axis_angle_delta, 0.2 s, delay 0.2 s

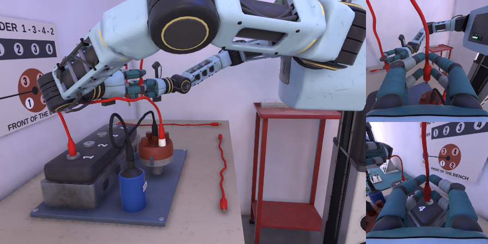R 602 -26 236, 57 82 0, 82 -57 0, 3, tips 18 -8 132, 19 11 132, -19 14 131, -19 -13 131. L 495 123 292, -34 -94 0, -94 34 0, 3, tips 18 9 132, 19 -10 132, -19 -13 131, -19 14 131. Base. Camera 201 746 366, 26 -93 -28, -96 -26 -2

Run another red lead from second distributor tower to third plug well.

right position: 0.0 0.0 0.0; gripper: 0.0; thumb: 0.0 1.5 -0.7; index: 0.0 -2.0 -0.9; middle: 0.0 -1.6 -0.7; ring: 0.0 1.6 -0.7
left position: -0.2 1.7 -2.1; rotation: -0.29 0.27 -0.92 0.3; gripper: 0.0; thumb: 0.0 -1.4 -0.7; index: 0.0 2.0 -1.0; middle: 0.0 1.7 -0.7; ring: 0.0 -1.6 -0.7
base: 0.0 0.0 0.0
